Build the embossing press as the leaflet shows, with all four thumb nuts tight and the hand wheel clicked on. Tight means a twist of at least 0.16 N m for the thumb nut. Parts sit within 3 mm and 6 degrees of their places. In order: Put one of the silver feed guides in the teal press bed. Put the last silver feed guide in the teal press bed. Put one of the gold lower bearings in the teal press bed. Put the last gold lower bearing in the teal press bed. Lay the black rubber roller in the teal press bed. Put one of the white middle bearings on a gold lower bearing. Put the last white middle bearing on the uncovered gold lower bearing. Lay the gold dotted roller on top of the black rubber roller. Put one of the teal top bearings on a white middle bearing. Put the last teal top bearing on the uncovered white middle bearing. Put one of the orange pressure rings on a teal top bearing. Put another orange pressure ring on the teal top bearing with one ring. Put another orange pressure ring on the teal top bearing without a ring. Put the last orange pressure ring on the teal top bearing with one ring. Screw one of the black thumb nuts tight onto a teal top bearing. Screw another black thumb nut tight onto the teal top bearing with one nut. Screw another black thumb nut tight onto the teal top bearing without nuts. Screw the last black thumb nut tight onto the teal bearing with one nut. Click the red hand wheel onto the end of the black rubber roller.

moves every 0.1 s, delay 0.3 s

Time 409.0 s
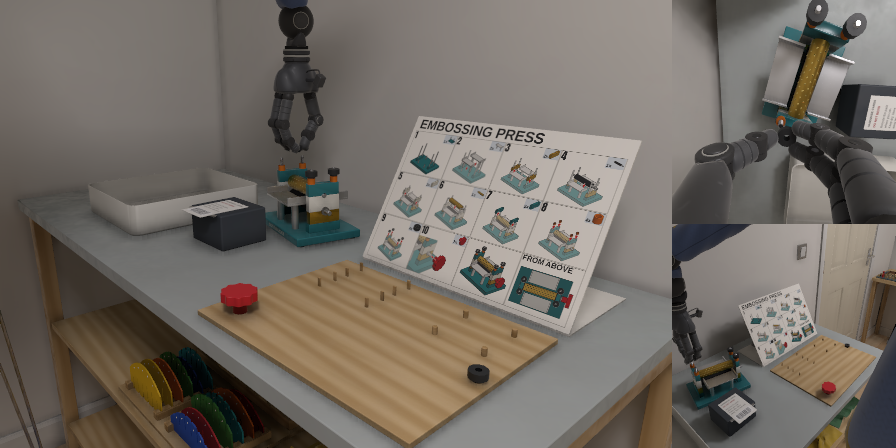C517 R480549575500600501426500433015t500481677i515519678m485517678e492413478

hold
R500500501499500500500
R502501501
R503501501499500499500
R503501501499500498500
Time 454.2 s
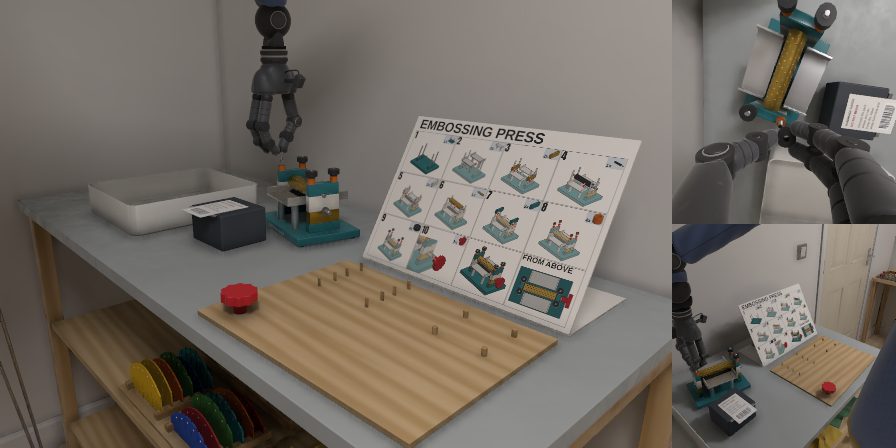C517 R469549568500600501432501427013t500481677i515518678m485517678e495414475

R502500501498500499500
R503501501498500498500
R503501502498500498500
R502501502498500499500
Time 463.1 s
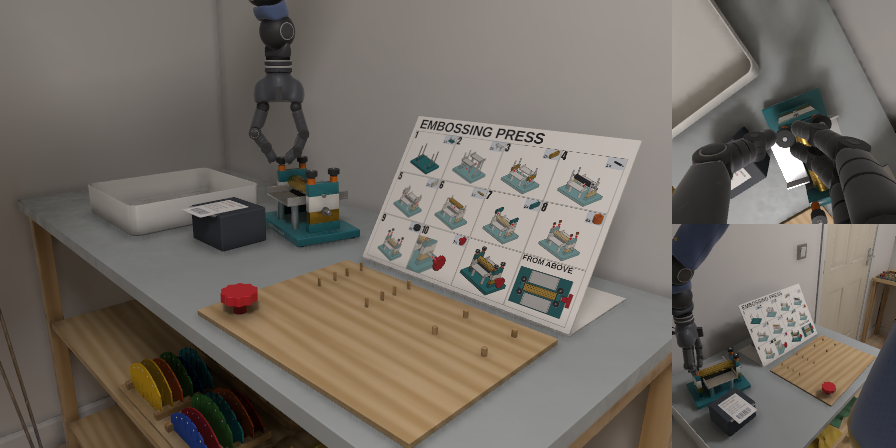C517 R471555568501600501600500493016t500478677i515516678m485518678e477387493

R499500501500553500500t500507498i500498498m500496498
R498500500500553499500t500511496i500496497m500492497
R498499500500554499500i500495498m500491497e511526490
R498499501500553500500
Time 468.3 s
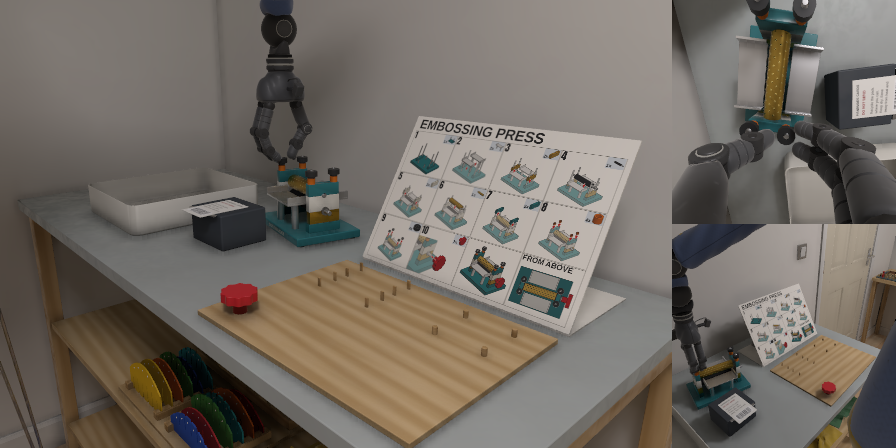C517 R472554569501600500434500425023t500477676i515522678m485522678e493414477

R498497500500448500500
R498498500500447500500
R498499500500447500500e486478514
R498498500500447500500
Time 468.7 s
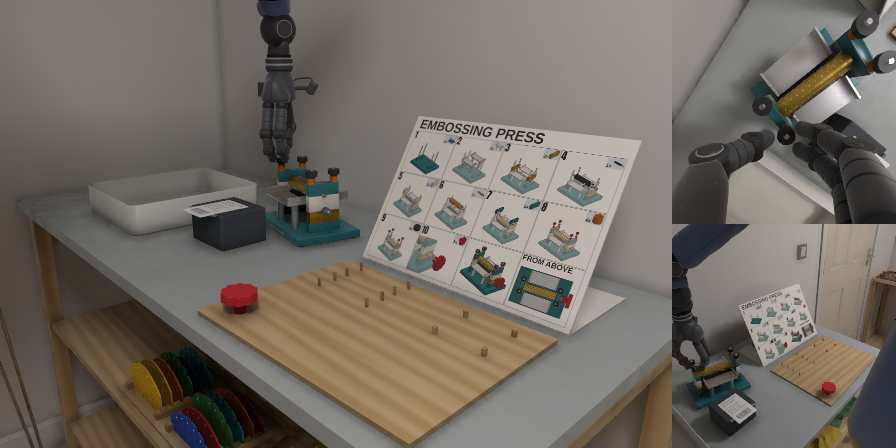C517 R471553569501600500498500400023t500477676i515522678m485522678e489403482

R498498499500446500500
R498499499500446500500
R498498499500448500500
R499498499500451500500e480482515
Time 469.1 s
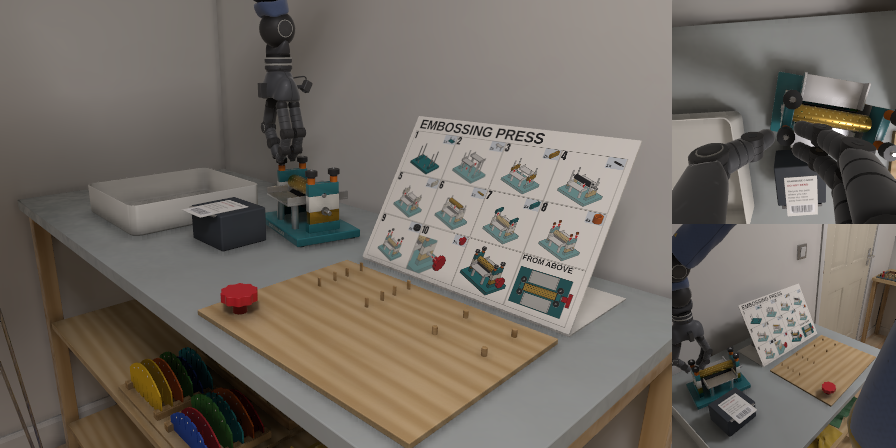C517 R471554569501600500580499439023t500477676i515522678m485522678e482392488

R499498499500455500500e484488512
R499498500500471500500
R500499500500489500500
R499499500
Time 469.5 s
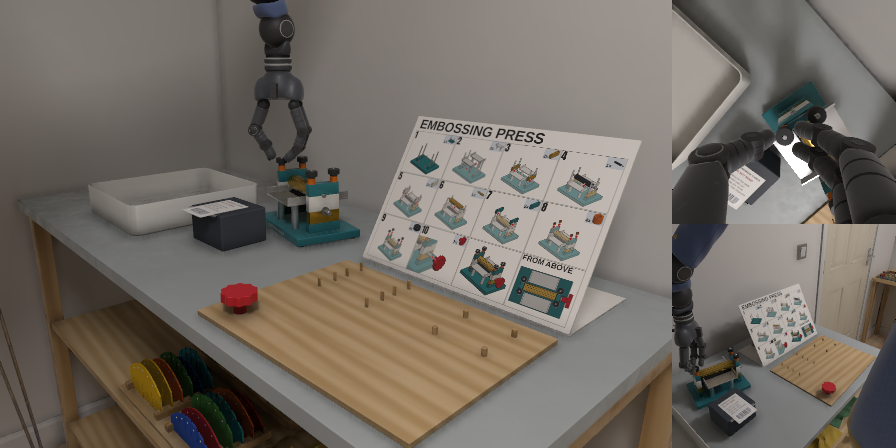C517 R470553568501600501600499506023t500477676i515522678m485522678e474383494

hold
Rt500502500i500498500m500498500
R498501500t500504500i500495500m500495500e505510498
R498504500500501500500e508515497
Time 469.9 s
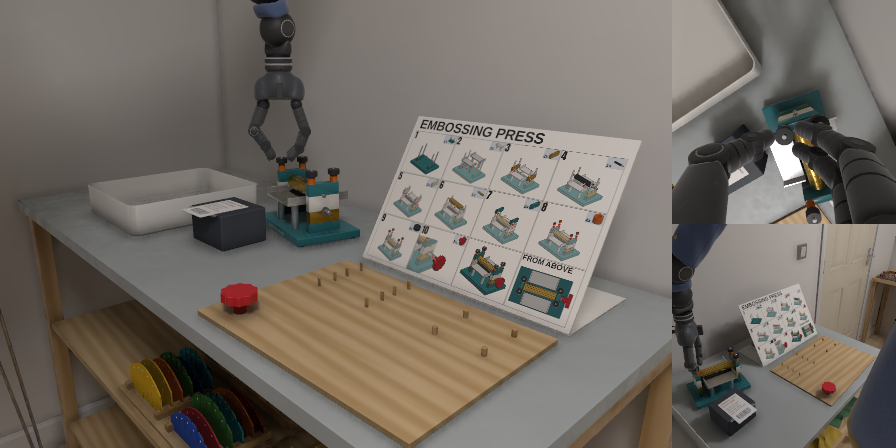C517 R471553568501600501599499511023t500477676i515522678m485522678e473383494

R499504500500505500500t500504500i500495500m500495500e507514497
R499502500500511500500t500499500i500495500m500495500
R499500501500527500500i500495500m500501500
R499500501500545500500t500501500i500499500m500499500
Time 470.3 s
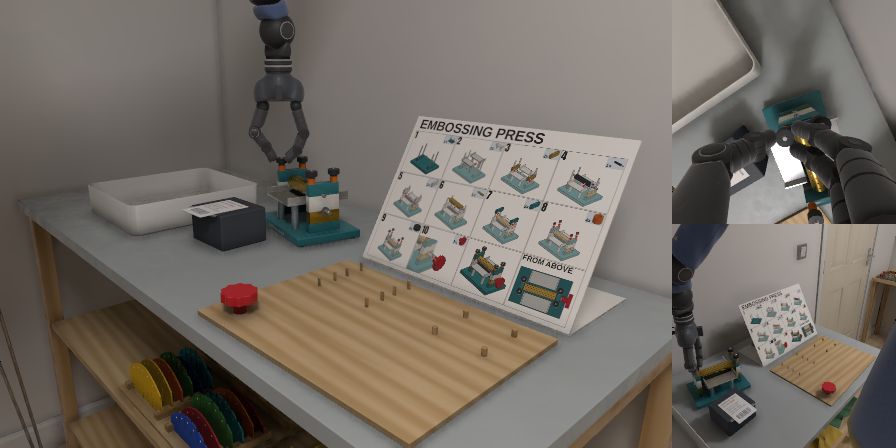C517 R471555568500600501600500507016t500479676i515518678m485518678e476386493

R499500501500554500500t500505499i500499499m500497499
R499500500500554499500t500509497i500498498m500492497
R498500500500553499500t500511496i500495498m500490496
R498500500500554500500e512527489
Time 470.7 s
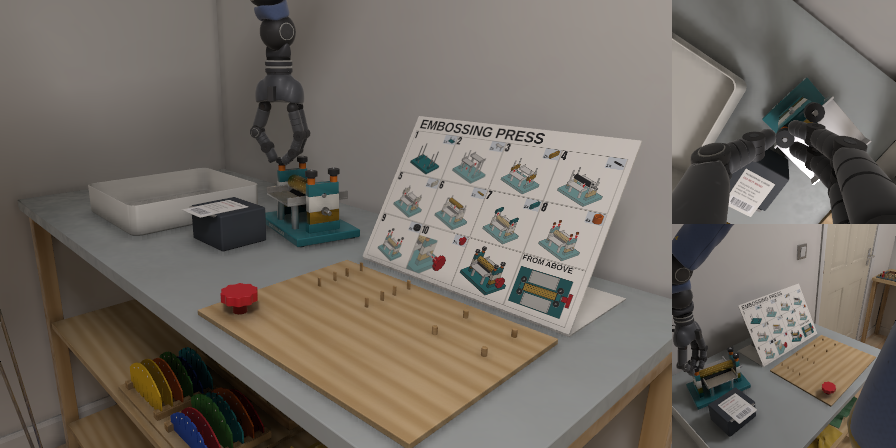C517 R471555569500600501586500450016t500479677i515515678m485518679e483394488

R499500501500554500500m500491497
R499500500500553500500i500495498
R498500500500553500500t500509497
R499500500500552500500
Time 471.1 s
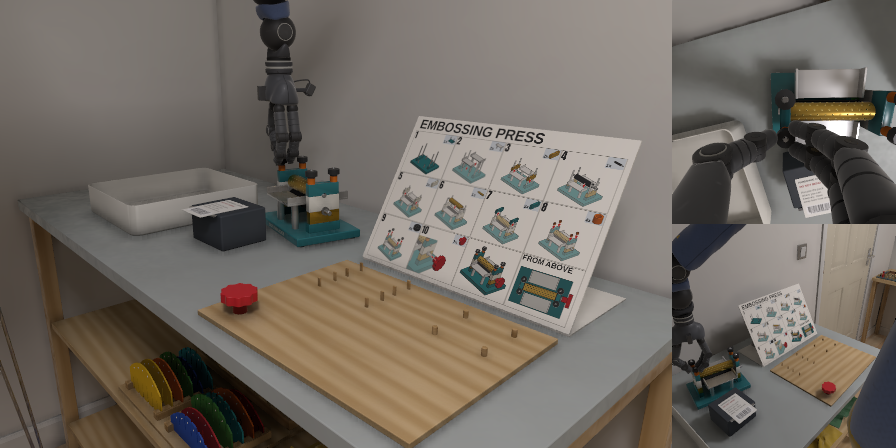C517 R471555569501600500522500402013t500480676i515515677m485518678e489404482

R498500500500551500500e504524494
R498500500500551500500
R498500501500550500500
R498500500500550500500
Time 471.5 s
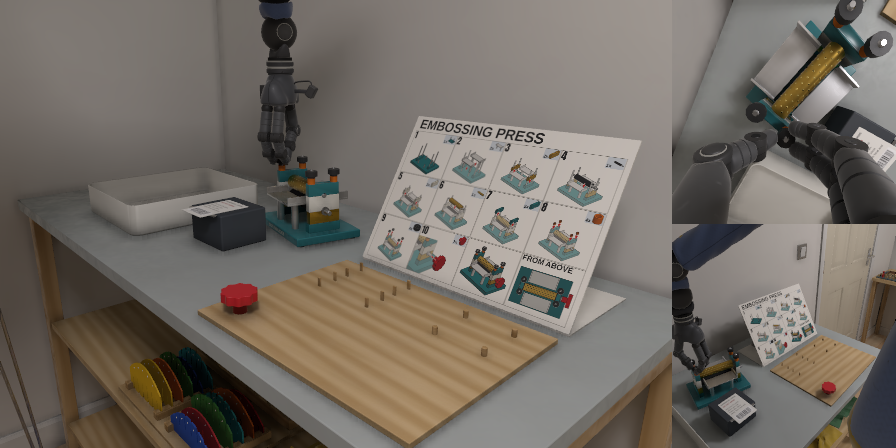C517 R472555568500600500437501423013t500480676i515515677m485518678e493415476

R498500500500551500500
R498500501500550500500e499521496
R498500501500549500500
R497500501500548500500
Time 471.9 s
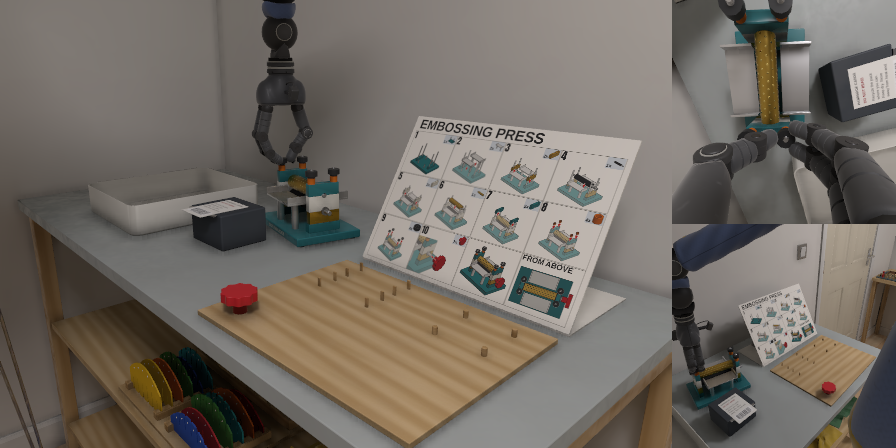C517 R472555568500600500400500490013t500481676i515515677m485517678e496426472

R498500501500548500500
R498500501500549500500e498519497
R498499501500549500500
R498500501500548500500
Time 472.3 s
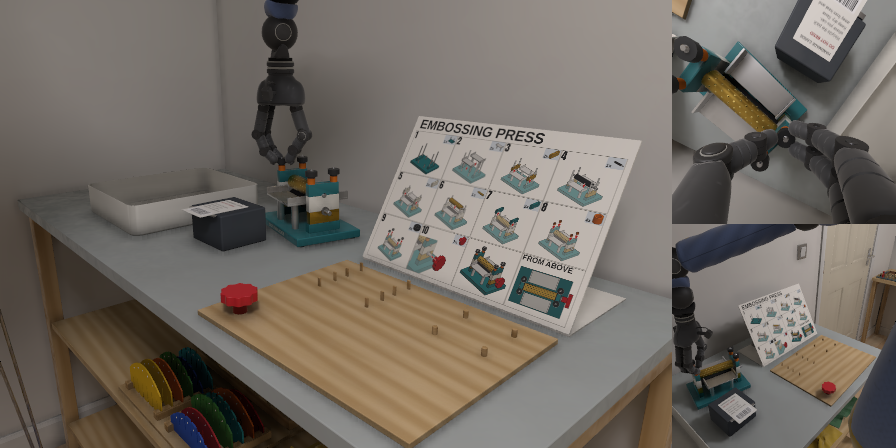C517 R472555568500600500420500561013t500481676i515515677m485517678e496434469

R498500501500548500500
R498500501500549499500e496516499
R498500501500549499500
R498500501500548500500
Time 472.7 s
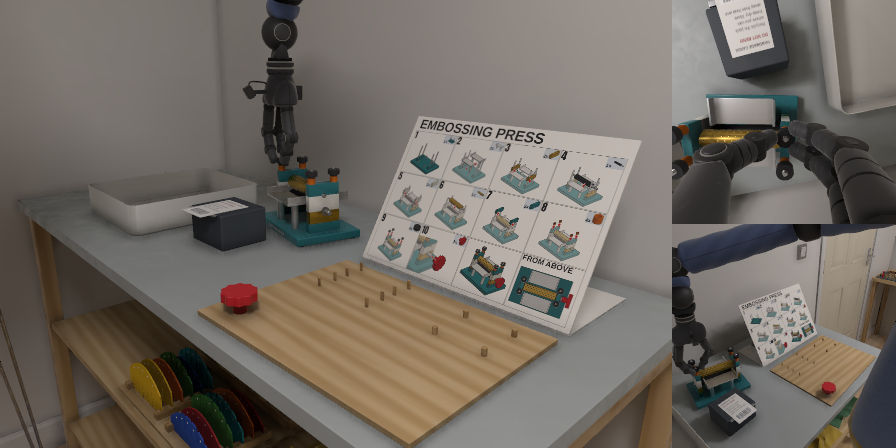C517 R471555568500600501484499599013t500481676i515515677m485517678e496442466

R498499501500548500500
R498500501500548500500e495513500
R498500501500544500500
R498500501500526499500
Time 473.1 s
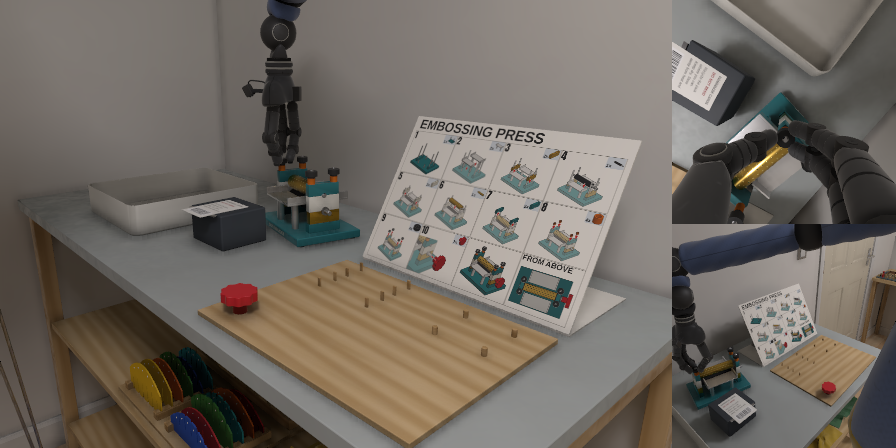C517 R471555568500600501547500588013t500480676i515515677m485517678e494449465

hold
hold
R499499500i500495499
R499498500t500504499i500498500m500496499e501495502
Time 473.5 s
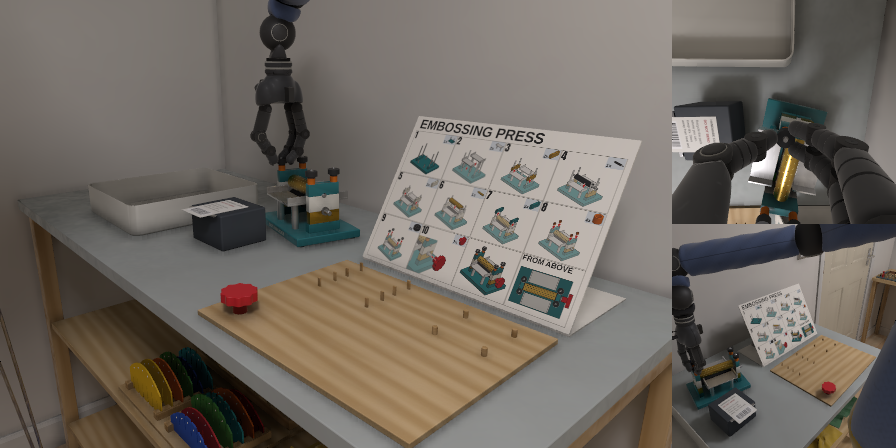C517 R471555568500600501579499561013t500480676i515515677m485517678e493452464

R499497500500497500500t500499500i500500499m500501500e502487504
R499496500500482500500t500498500i500502500m500502500e504480505
R499494500500465500500t500497500i500503500m500503500e503480505
R499494500500457500500t500497500i500503500m500503500e502483504
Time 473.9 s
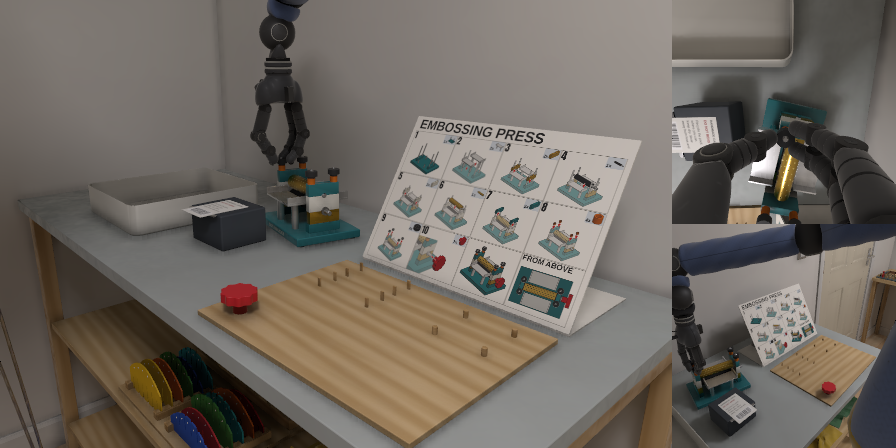C517 R471555568500600501578499562014t500480677i515516678m485517678e494449465

R499496500500454500500t500499500e501484505
R499498500500453500500i500503500m500503500e500485506
R499498501500452500500i500503500
R499499501500452500500t500499500
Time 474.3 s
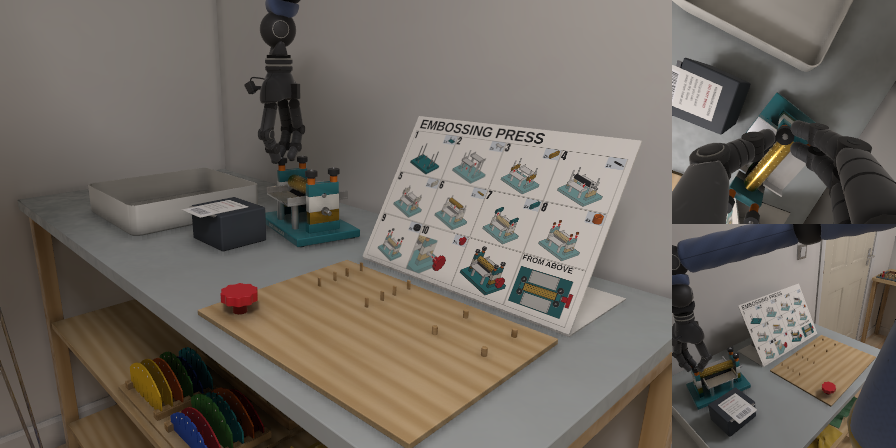C517 R471554568500600501528499596021t500476677i515519678m485520678e496441466

R500499500500452500500
R499498500500451500500e499481508
R499498501500450500500
R499498501500450500500
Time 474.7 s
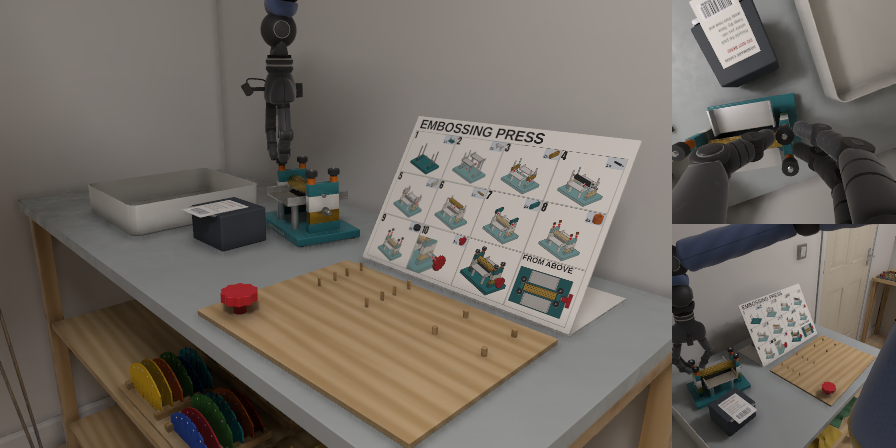C517 R471554568500600500456500590024t500476677i515522678m485523678e496434468

R500498501500451500500
R499498501500451500500e495480510
R499498501500452500500
R498498501500455500500
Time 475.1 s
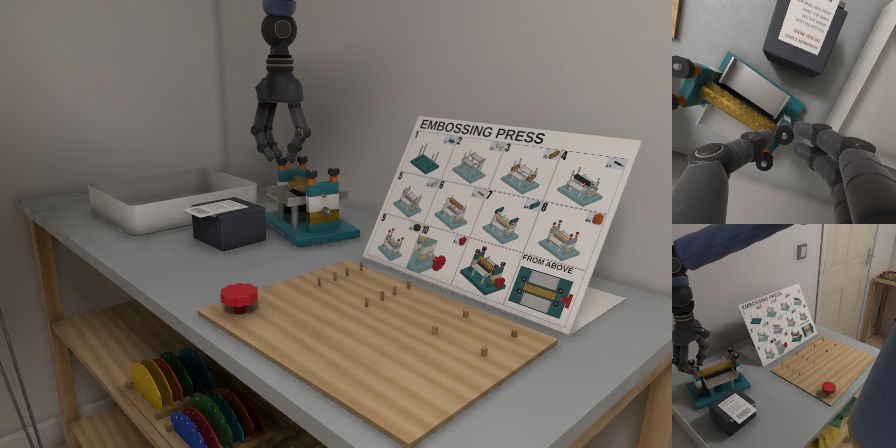C517 R472554568500600500406500533024t500476677i515522678m485523678e496426472

R498499500500458500500e496492506
R499499500500457499500
R499499500500452499500
R497498501500449500500
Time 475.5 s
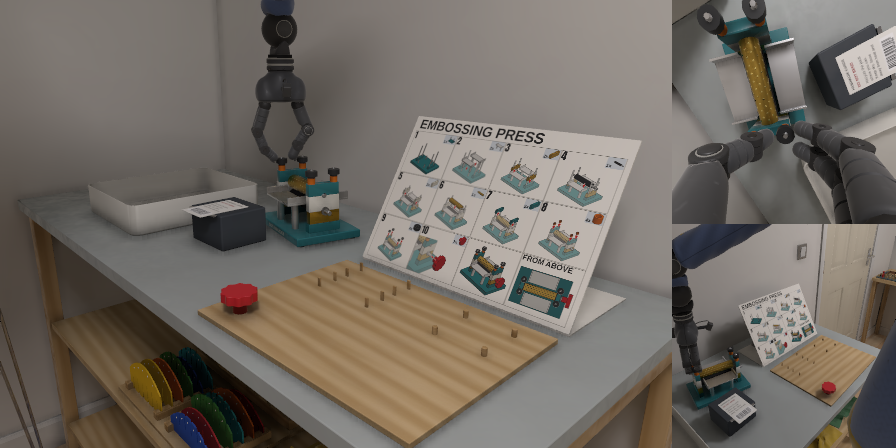C517 R471554569500600500407500464024t500476677i515522678m485523678e494418475

R497498501500449500500e491479513
R498498500500448500500
R498498500500448500500
R498498500500449500500
